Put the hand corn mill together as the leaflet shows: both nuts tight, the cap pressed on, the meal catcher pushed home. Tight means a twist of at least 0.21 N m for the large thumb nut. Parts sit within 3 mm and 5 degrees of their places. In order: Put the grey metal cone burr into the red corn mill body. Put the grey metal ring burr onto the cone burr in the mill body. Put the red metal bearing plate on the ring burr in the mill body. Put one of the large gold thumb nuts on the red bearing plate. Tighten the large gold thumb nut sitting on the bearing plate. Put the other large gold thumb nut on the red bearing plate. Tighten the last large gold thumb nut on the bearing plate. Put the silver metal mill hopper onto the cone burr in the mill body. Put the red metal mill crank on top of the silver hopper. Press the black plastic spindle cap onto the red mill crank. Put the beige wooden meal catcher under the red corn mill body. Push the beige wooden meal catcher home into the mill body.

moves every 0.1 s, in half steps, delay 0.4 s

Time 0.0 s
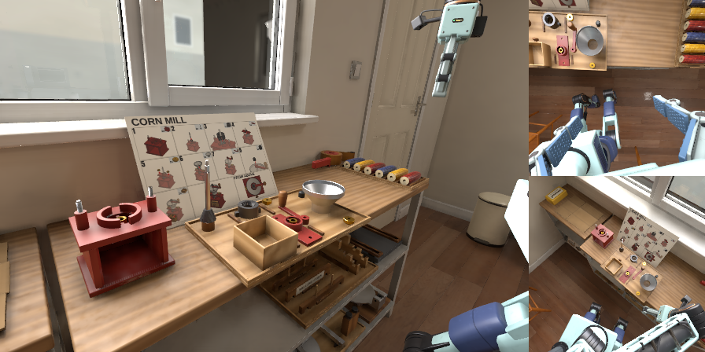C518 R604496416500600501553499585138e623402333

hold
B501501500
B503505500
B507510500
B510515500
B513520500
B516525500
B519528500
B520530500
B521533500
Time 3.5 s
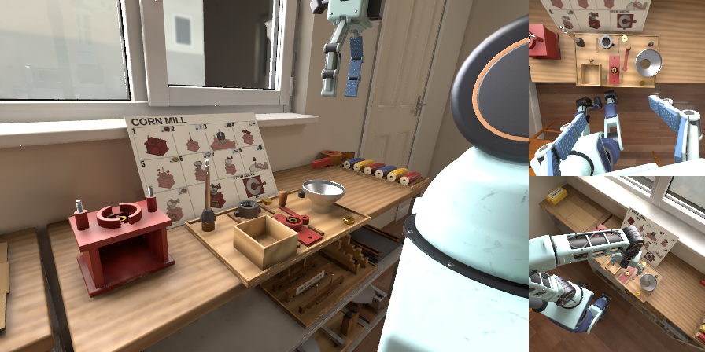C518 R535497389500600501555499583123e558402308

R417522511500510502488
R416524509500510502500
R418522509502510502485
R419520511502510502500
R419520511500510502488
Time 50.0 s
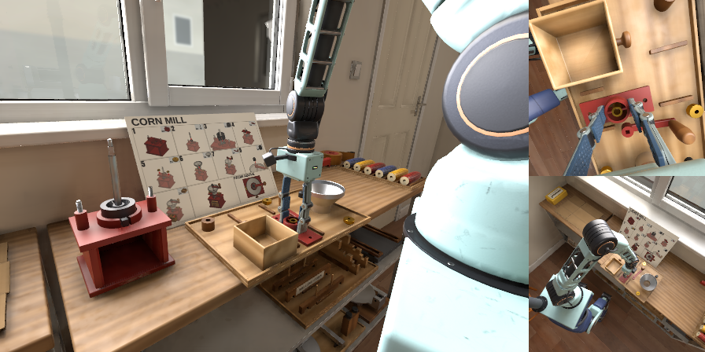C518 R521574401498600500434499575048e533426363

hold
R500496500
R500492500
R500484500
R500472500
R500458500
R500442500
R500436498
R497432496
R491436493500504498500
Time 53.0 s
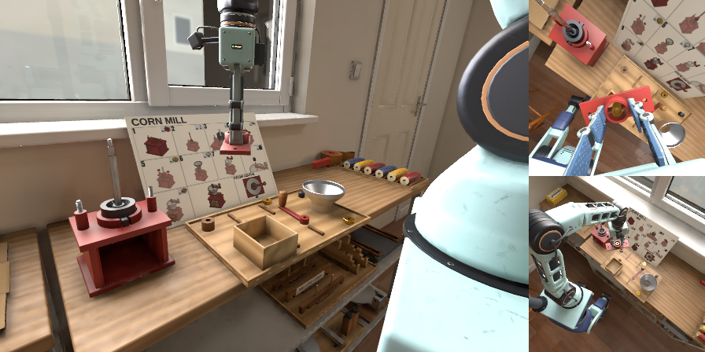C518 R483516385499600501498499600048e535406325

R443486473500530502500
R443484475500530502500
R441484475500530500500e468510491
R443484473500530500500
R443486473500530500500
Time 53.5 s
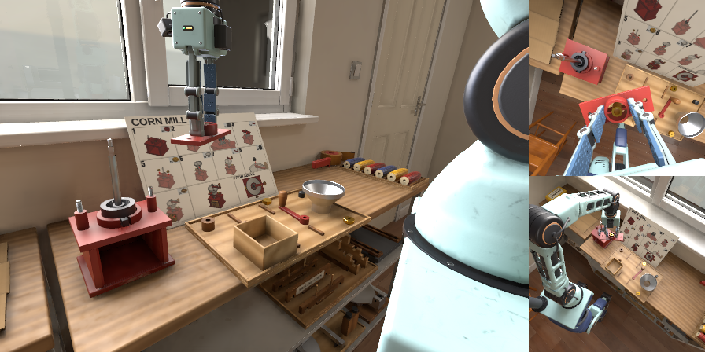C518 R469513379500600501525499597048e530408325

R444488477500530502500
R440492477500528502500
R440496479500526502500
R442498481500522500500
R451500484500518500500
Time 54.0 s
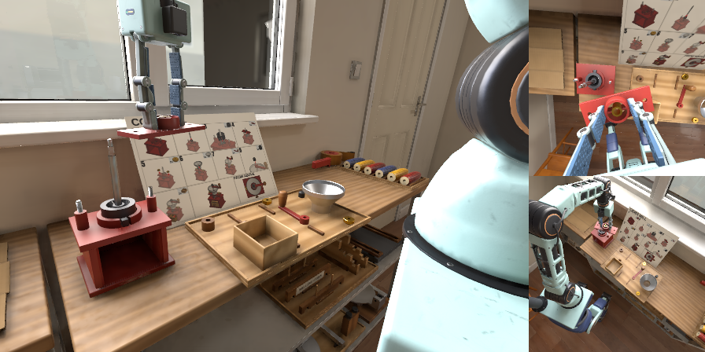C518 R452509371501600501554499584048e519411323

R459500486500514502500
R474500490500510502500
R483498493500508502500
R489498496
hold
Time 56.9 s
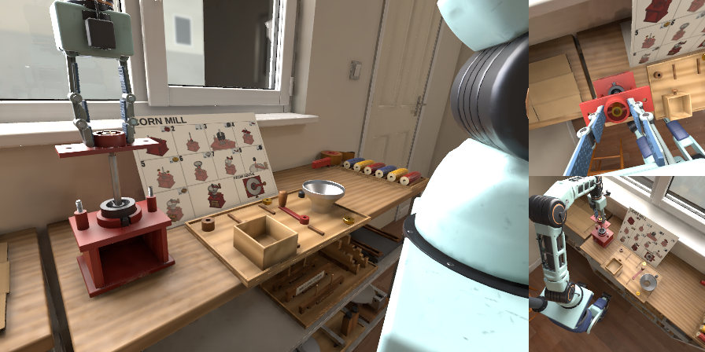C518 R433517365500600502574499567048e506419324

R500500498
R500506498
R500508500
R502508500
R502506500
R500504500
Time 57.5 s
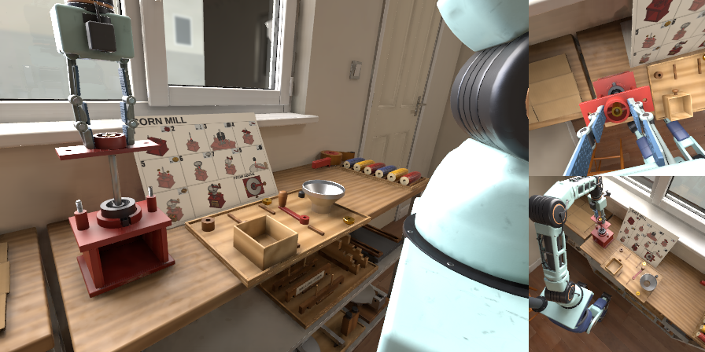C518 R433518365500600502574499567048e506419324

R500504500
R500504500
hold
hold
R502496498
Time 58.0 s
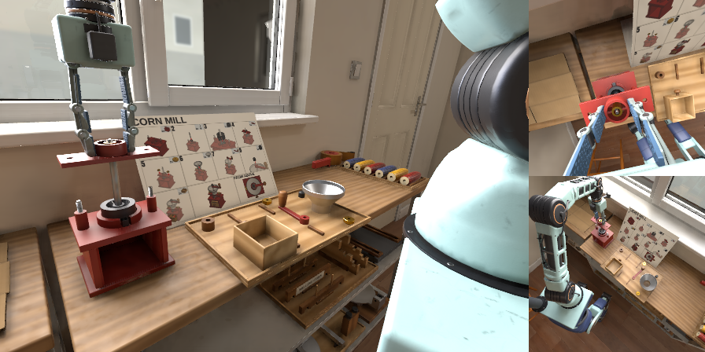C518 R433521365500600502574499567048e505419324

hold
R500498500
R500502500
R500508500
R502516500
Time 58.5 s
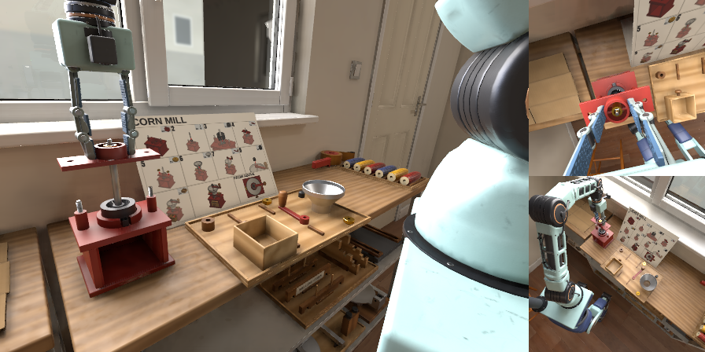C518 R433522365500600502574499567048e505420324

R502522502
R502526502
R500526500
R500526498
R500524498
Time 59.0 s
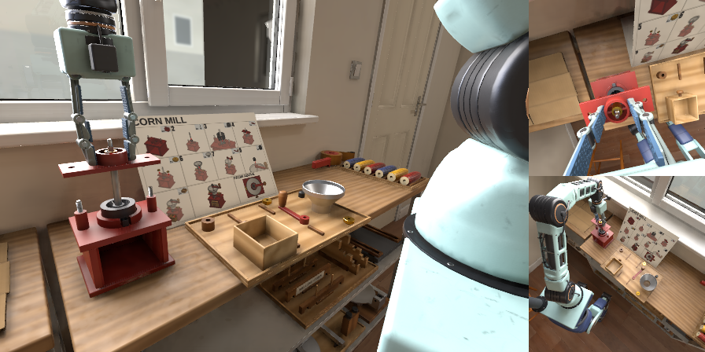C518 R433525365500600502574499567048e504420324

R500522498
R502516500
R500510500
R500506500
hold
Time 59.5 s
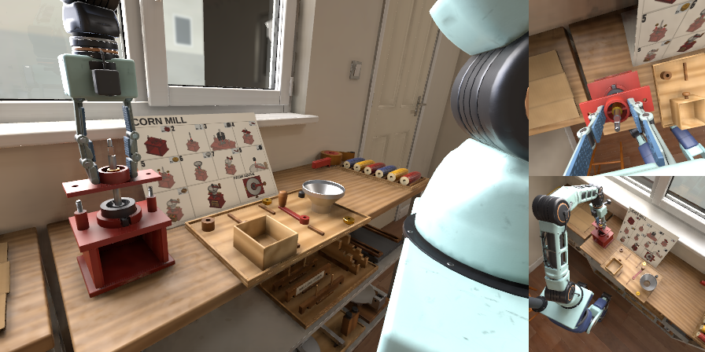C518 R433534365500600502574499567048e501423326

hold
hold
R502498500
R502500500
R500502500
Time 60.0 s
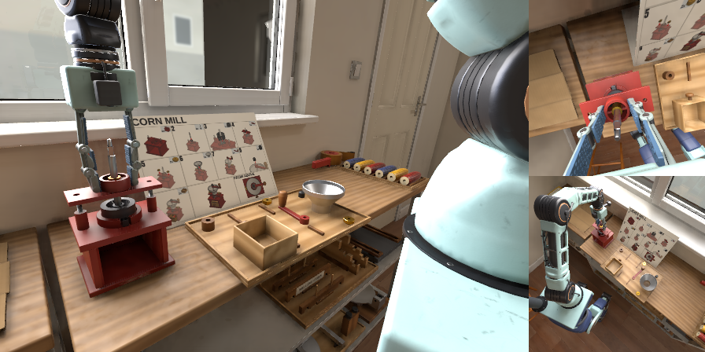C518 R433537365500600502574499567048e500424326

R500502500
R500504500
R502504502
R502502502
R502502500
hold
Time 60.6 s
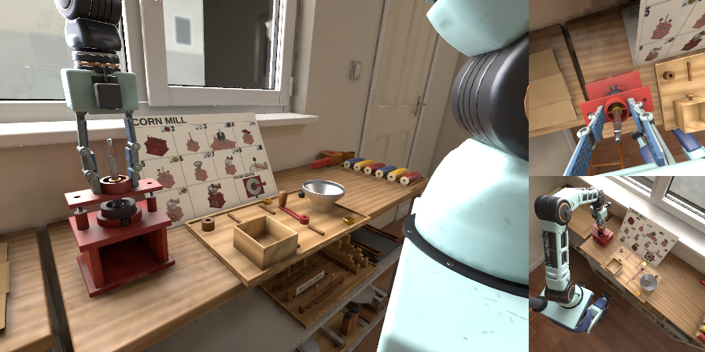C518 R433538365500600502574499567048e500424326

hold
hold
R500500500
R500506500
R500508500
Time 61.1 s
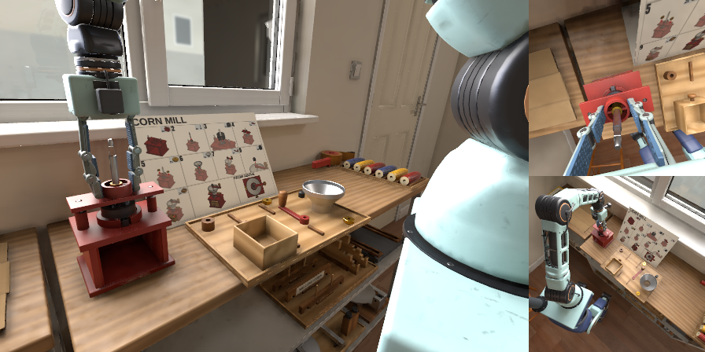C518 R434540365500600502574499567048e500424326

R500506500
R500506500
R500506500
R500504500
R500502500
hold
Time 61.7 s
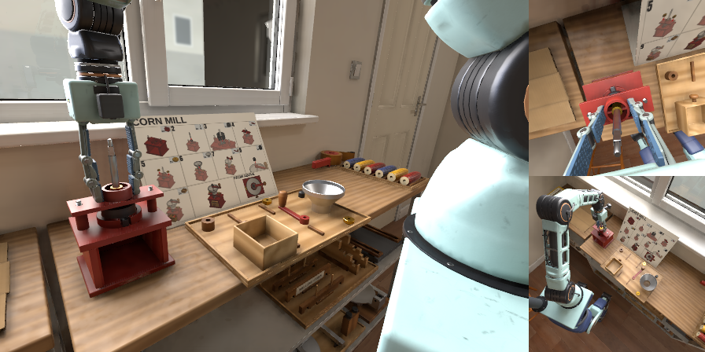C518 R433542365500600502574499567048e498425327

hold
R502500500
R502500500500500500515
R502500500500500500511
hold
hold
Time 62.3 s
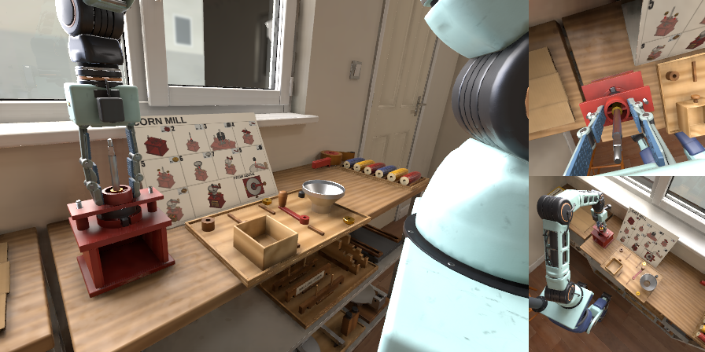C518 R433543365500600502574499567048e498426327

hold
hold
R500484500
R502468500
R511464490
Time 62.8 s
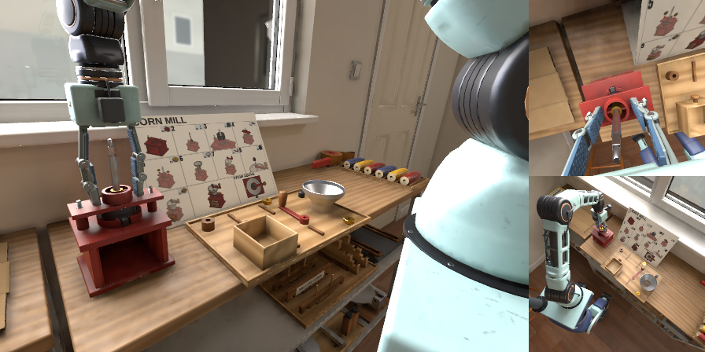C518 R434543365500600502574499567060e498426327

R522468474500500498503
R537478455
R548486446
R552494461500502500496
R551500488498502500494
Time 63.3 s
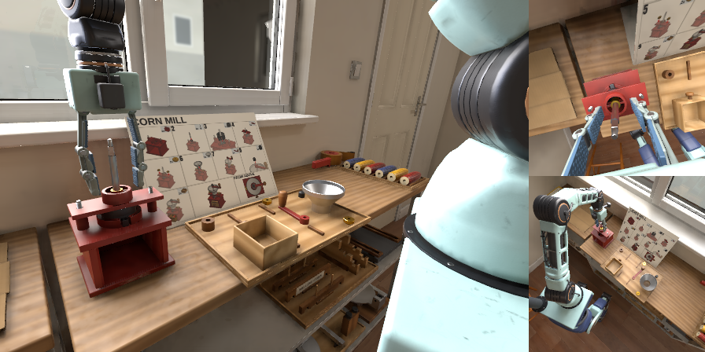C518 R436536363500600502574498567060e503422325

R549506527
R547508555
R545510566
R547512567
R547512567500500500503
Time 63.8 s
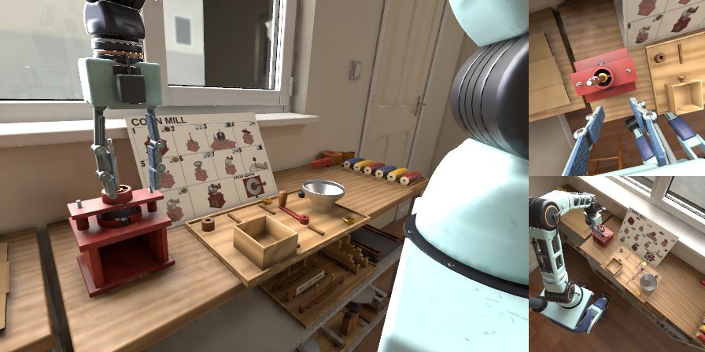C518 R450535357500600502575499566057e513414321

R547510565500500500496
R547510565
R545510566502500500494
R545510566
R547510567
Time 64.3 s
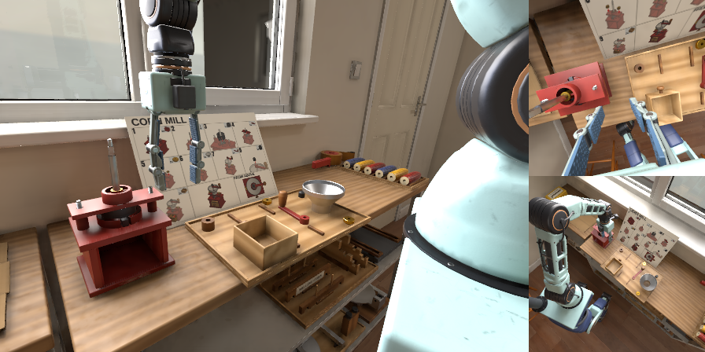C518 R463538375500600501575500566058e516414329

R547508567
R547506567
R547508565500502500503
R545510566500500500496
R548508569
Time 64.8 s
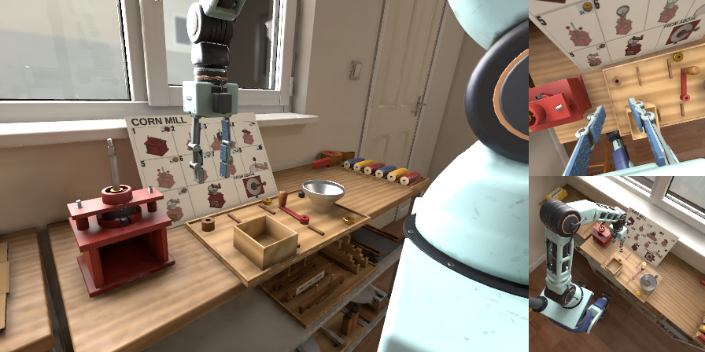C518 R476540394500600501575499567052e518416337

R547506567500500500494
R548508569
R548510569
R548510569502502500500
R545512566
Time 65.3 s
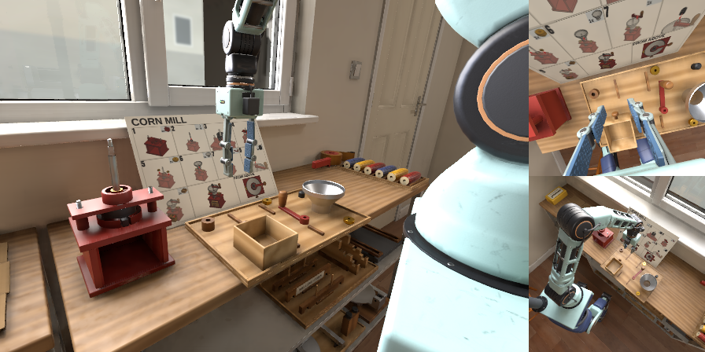C518 R489542412500600500575500566048e521420348

R535530555502500500503
R527548544502500500497
R520560535
R513562530
R510556527
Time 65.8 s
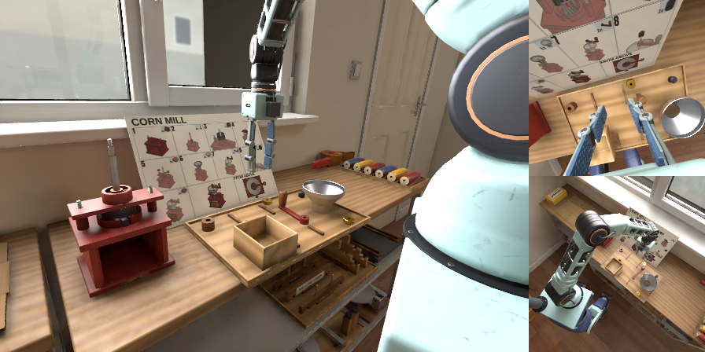C518 R500546429500600501575500566047e523426358

R509548521500500500500
R508534515
R506524509
R503512506
hold
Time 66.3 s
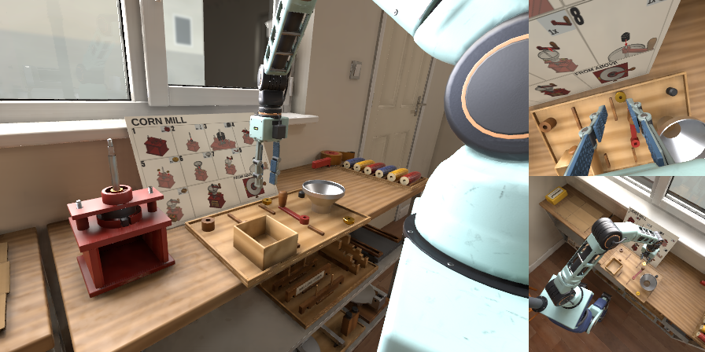C518 R505562438500600500575500566044e522438370

hold
hold
R500506500
R500512500500500500503
R500520500
R500524500502500500495
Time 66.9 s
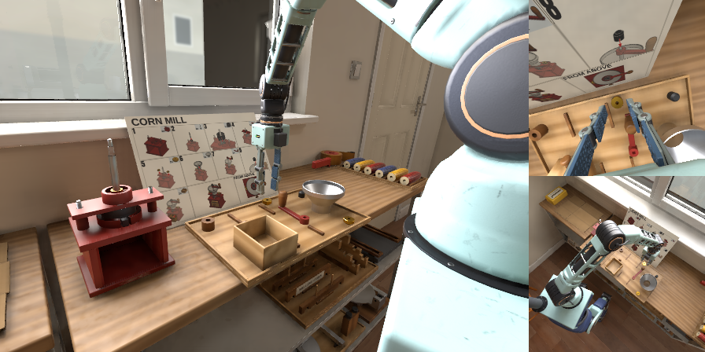C518 R506566440500600501575500566044e523441372

R500524498
R502524498500500500495
R502520500
R500516500
R500510500
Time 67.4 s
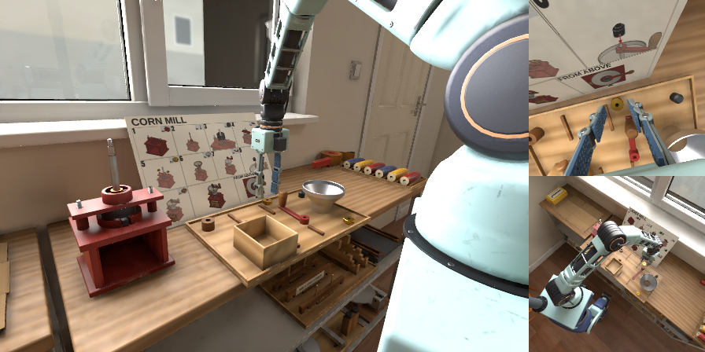C518 R506570440500600501575499566047e522443373

R502508500
hold
hold
hold
R502504500500500500460
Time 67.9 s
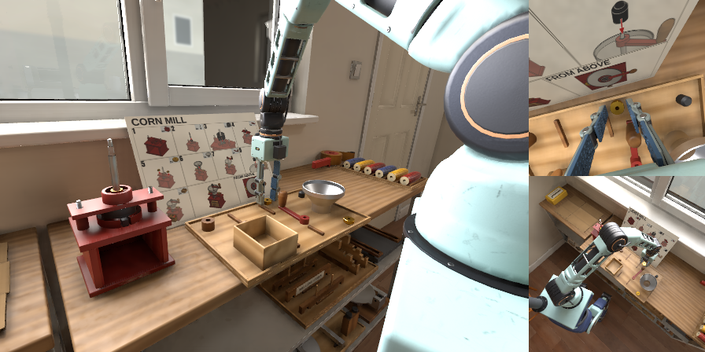C518 R506575439500600501575499566042e522445375

R502504500500500500460
R502504500502500498460
R502504502502500498468
hold
hold
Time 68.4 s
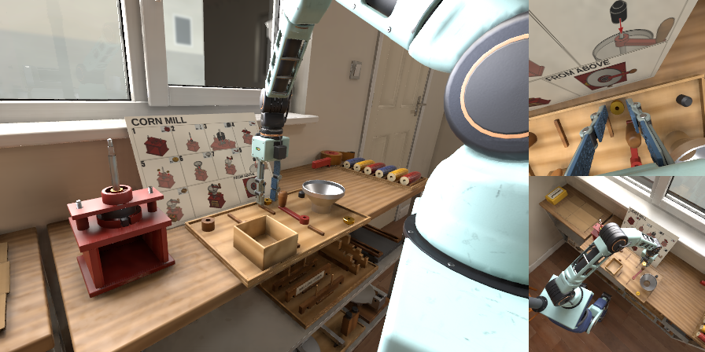C518 R506575439499600501575500566032e522445375

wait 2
R500500500
R500494502
R500486502
R500480500
R500478498
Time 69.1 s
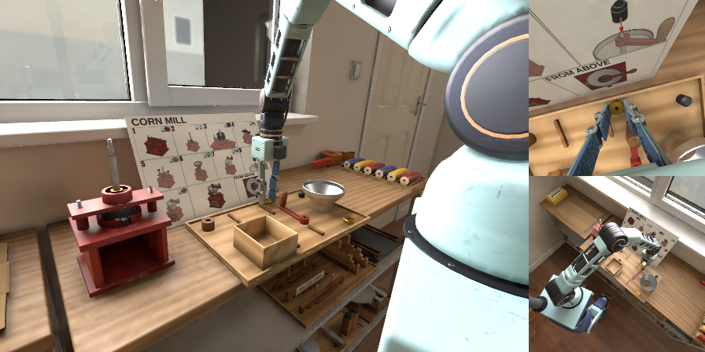C518 R506575439500600501575499566029e522445375

R500478498
R498480500
R498486500
hold
R500496500
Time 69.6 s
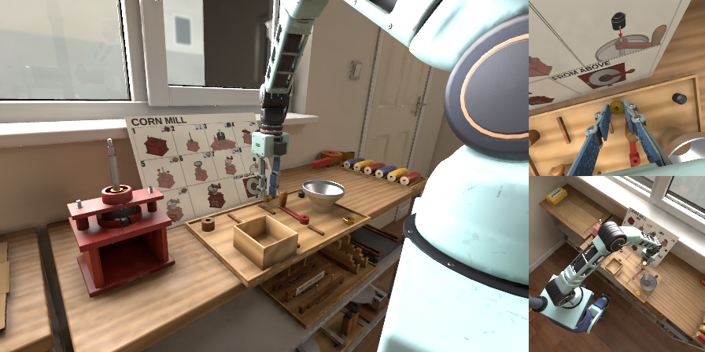C518 R506570439500600502575499566029e522442373

hold
hold
R498492498500494500500
R493482495500484500500
R490472489500476500500
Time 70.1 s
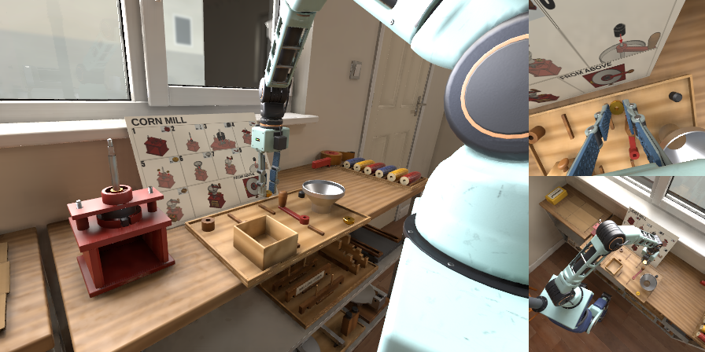C518 R506568439500600501575499566029e522441373

R487466484500472500500
R485460482498468500500
R483456481498464500500
R483454481500462500500e502472475
R483454481500462500500
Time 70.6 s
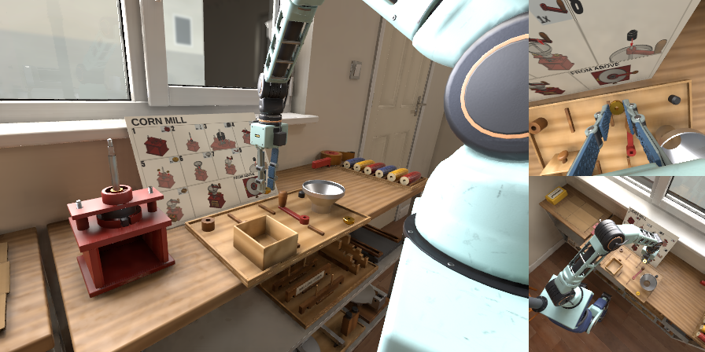C518 R504564438500600502568499574029e523439371

R483456481498462498500
R483460481498462498500
R481466481500464500500
R478472479500464500500
R476478476500462500500
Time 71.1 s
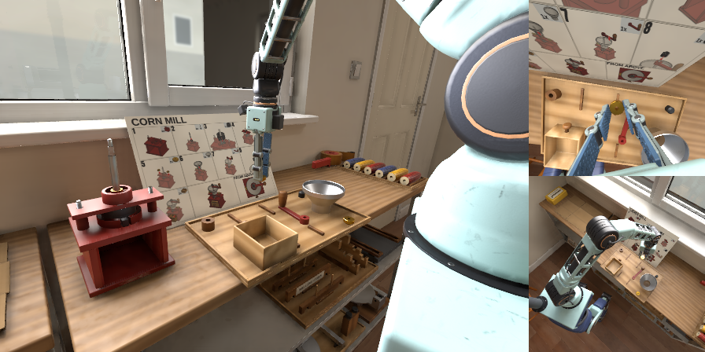C518 R499551432499600501536499593029e525430363

R473484472498462500500
R473486470500462500500
R471486470500462500500
R471486470500464500500
R473486472498462500500
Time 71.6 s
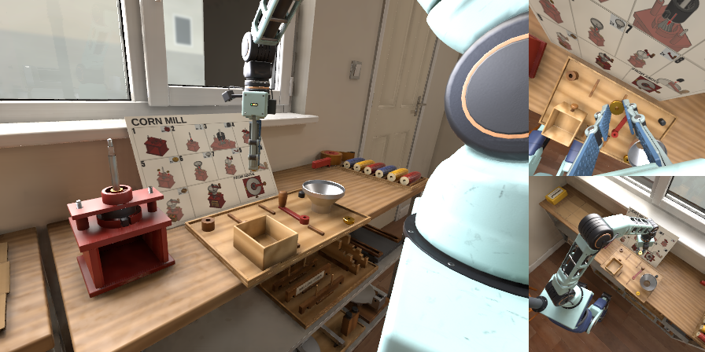C518 R493543426499600501501499600029e527425359

R473488472498462500500
R473488474500464500500
R473488472500464500500
R473488474500462500500
R473486474500462500500
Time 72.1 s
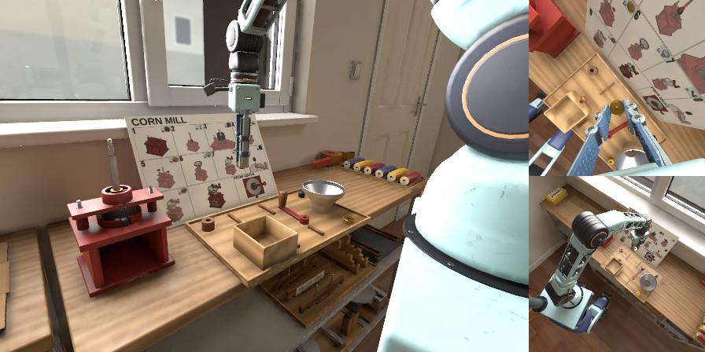C518 R485539418499600500465500594029e527422355

R473486472498464500500
R471486470498462500500
R471486472500462500500
R473486472500464502500
R475486470500462502500
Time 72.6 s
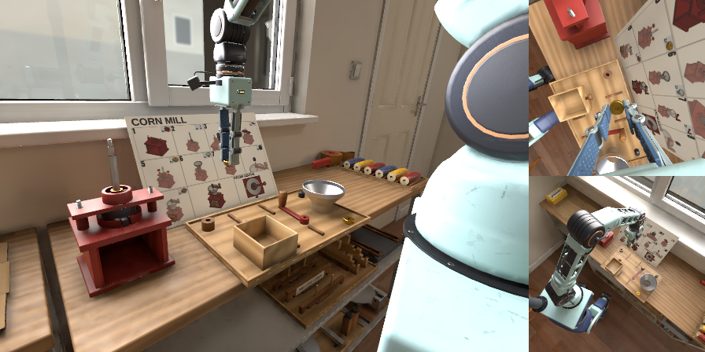C518 R478536411499600500437499578029e527420353

R475488470500462500500
R473488470500464500500
R471488470500462500500
R473490470500462500500
R471496468498462500500
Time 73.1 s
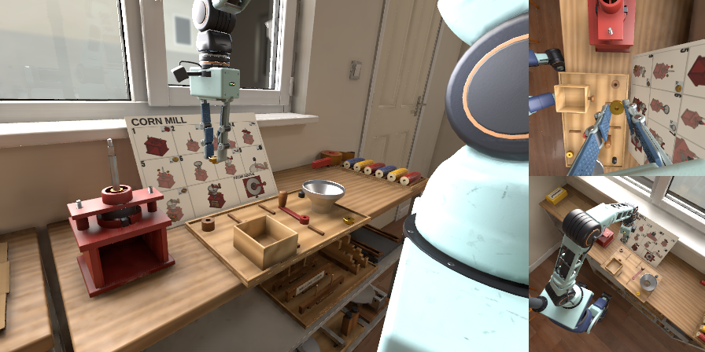C518 R471532403499600500413499550029e527419350

R468502465498464500500
R466504463500464500500
R465504461500462500500
R465506461500462500500
R466506463500464500500
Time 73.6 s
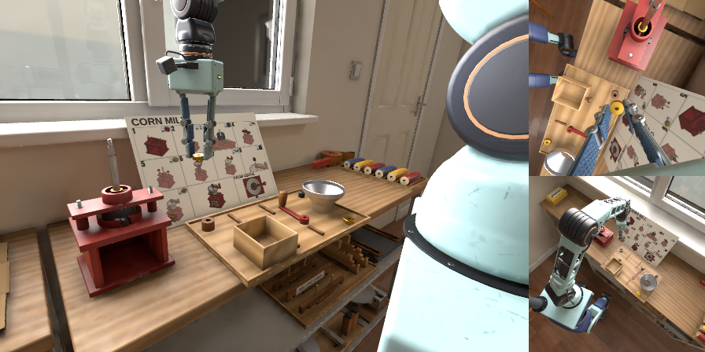C518 R463530394499600499401499516029e526418348

R463506461500464502500
R464506463500462502500
R466508465500464500500
R471508470500466500500
R476510478500470500500
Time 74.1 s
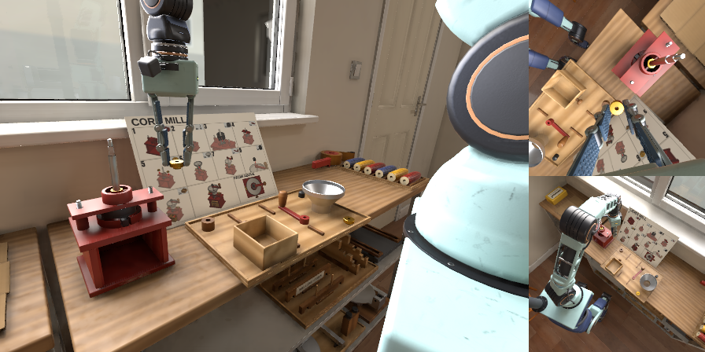C518 R454531383500600499402500480029e523419348

R486512486500476500500
R493512493498482502500
R497508496498488502500
R500504500
R498502500
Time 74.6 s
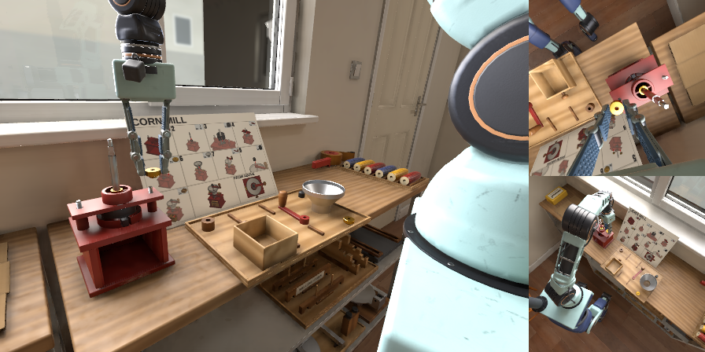C518 R445534374500600499415500447029e518422349

hold
R500500500
hold
R502502500502500498500
R502504500
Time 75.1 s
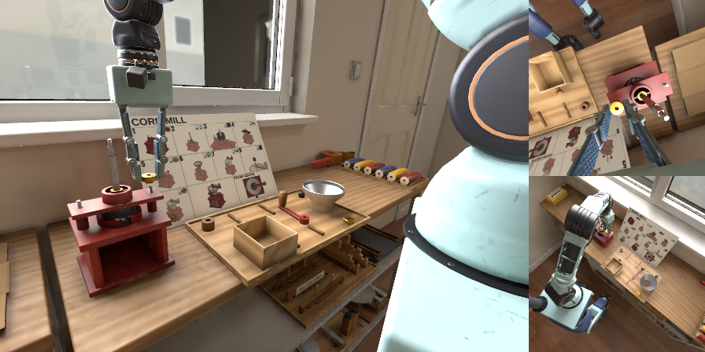C518 R444536373499600499419499441029e518423350

R500504500
R500506500
R500506500
R500506500
R500506500
R500506500
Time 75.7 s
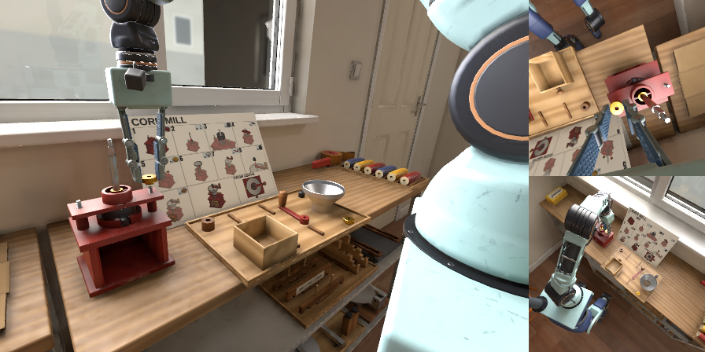C518 R444536373500600499419500441029e517423350

R500506500
R500504498
R500504498
R500504500
hold
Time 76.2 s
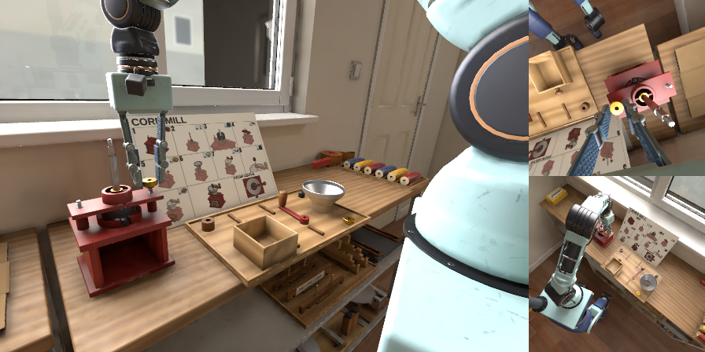C518 R444538373500600499419500441029e517424350

hold
hold
R500502500
R500504500
R500506500
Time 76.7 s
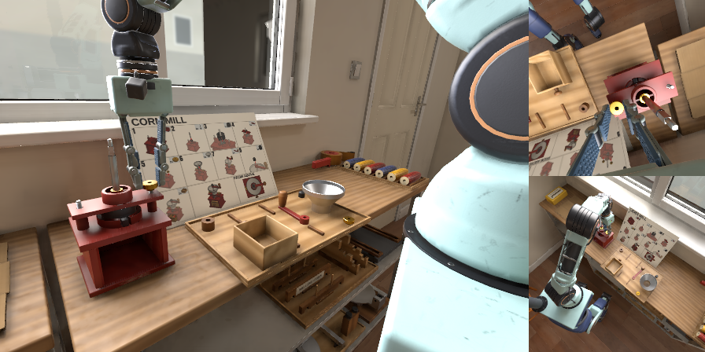C518 R444539373500600499419500441029e516424350

hold
R500506498
R500508498
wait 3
R500508498500538498500
R498508498500576500500
R498508498500592500500
R498508500502592500500
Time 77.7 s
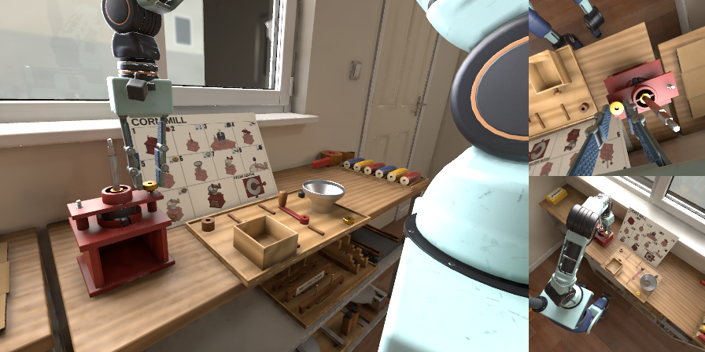C518 R444540373500600500419500441029e516424351

R498508498502594500500
R498508498500594500500
R498508498500594500500
R498508498500592500500
R498508498500592500500
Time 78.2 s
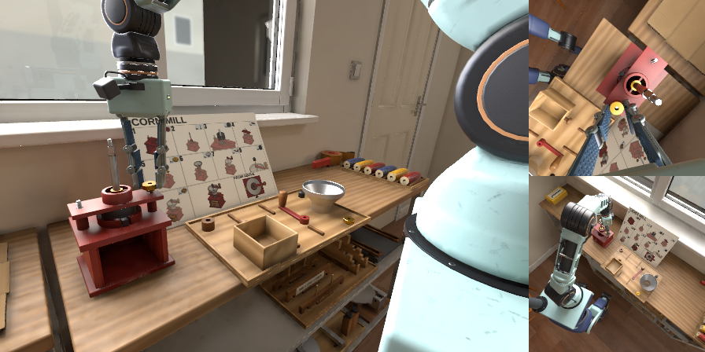C518 R444540374500600500400500500029e513423346

R498508498502594500500
R498508498502592500500
R498506500500586502500
R498506500500554502500
hold
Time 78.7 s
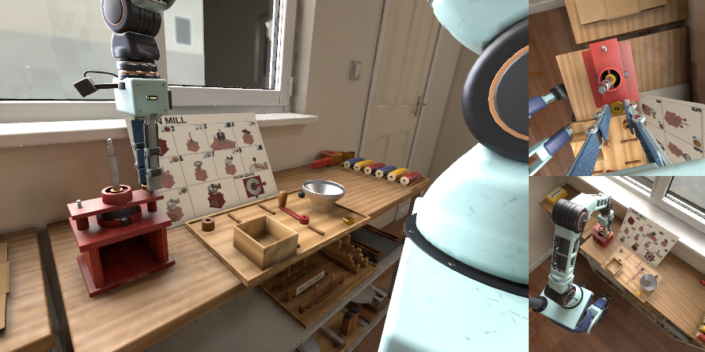C518 R444540374500600500436500577029e510422340

hold
hold
R498506500502542500500
R498506500502586500500
R498506500502600500500
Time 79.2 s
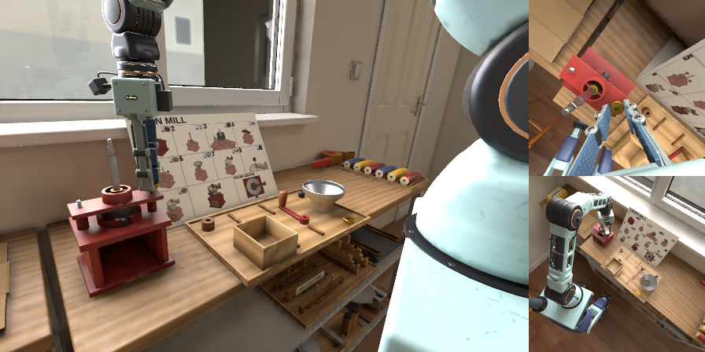C518 R444540375500600501489499599029e508422337

R498506500502602500500
R498506498502602500500
R500506498502600500500
R500506498502600500500
R500506498502602500500
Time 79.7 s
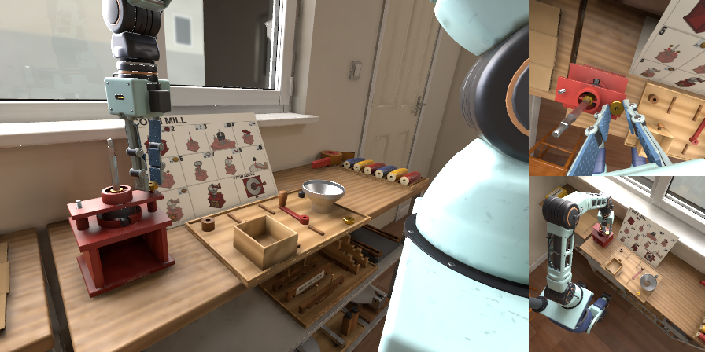C518 R445540375501600501548499588029e505422332

R500506498502602500500
R500506500502602500500
R500506500502602500500e477512469
R500506500502602500500
R500506500502602500500
